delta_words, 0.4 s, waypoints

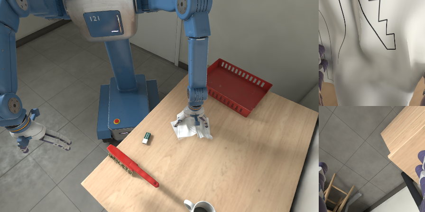R -417 600 275, 0 100 -2, 99 0 13, 126, tips 0 -75 146, 12 74 147, -12 74 147. L 148 784 479, 3 100 -2, -100 3 -3, 126, tips 0 80 143, 12 -74 146, -12 -74 147. Camera 799, -1 80 61, 100 2 0

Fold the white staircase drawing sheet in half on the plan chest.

R up 1 tipnear 1 L near 1 tipaway 0 close 7t500493504i500500501m500500500
